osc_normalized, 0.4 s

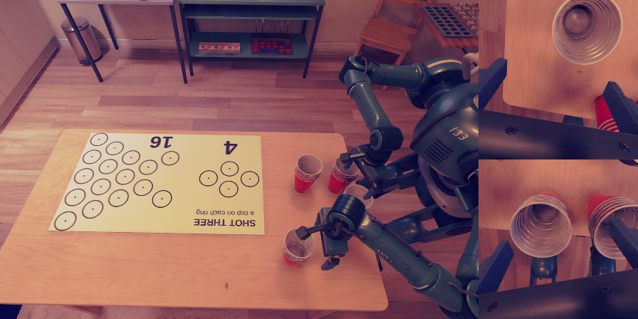R 346 106 226, 0 -1 -100, 33 -95 1, 110. L 493 321 230, 0 0 -100, 1 -100 0, 110. Base. Camera 721 574 975, 1 -58 -81, -100 -3 1

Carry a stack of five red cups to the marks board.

[-0.120, 0.121, -0.131, 0.006, -0.001, 0.152, -1.00, 0.229, -0.148, -0.159, 0.000, 0.008, 0.002, -1.00, 0.000, 0.000, 0.000]
